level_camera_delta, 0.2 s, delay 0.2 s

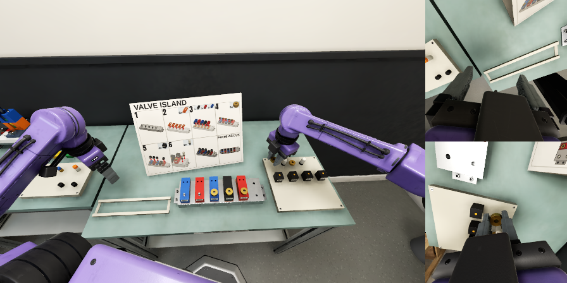R 240 522 368, 0 100 1, -46 -1 89, 24. L -359 469 282, 0 100 0, 84 0 -54, 92. Base. Head 14 49. Camera 616, 0 75 66, 100 0 0

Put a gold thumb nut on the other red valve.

R437490454499421500492 L500500500500500500500
